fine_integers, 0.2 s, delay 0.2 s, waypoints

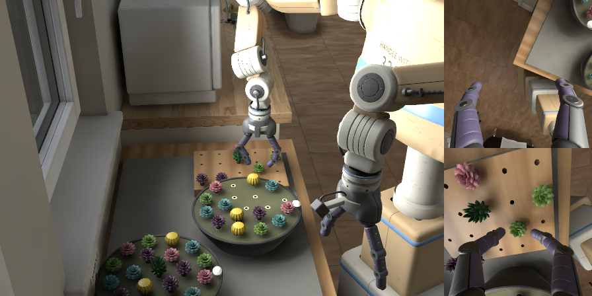R 227 -392 72, 0 0 -100, -77 64 0, 44, tips 0 -30 146, 0 30 146. L 419 232 299, 0 0 -100, 0 -100 0, 126, tips 0 75 146, 0 -74 147. Base. Camera 956 805 982, -39 -76 -53, -88 47 -2
22650,-39170,7201,-13291,28453,8,4360,0,-3039,14574,0,2981,14610,41902,23232,29945,-31414,-5,38,12610,0,7457,14601,0,-7407,14653,0,0,0

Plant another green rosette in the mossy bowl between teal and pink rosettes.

22673,-39075,6874,-13292,28453,12,4375,0,-2971,14563,0,3000,14609,41904,23299,29936,-31428,-6,17,12610,0,7458,14600,0,-7410,14652,7,18,1
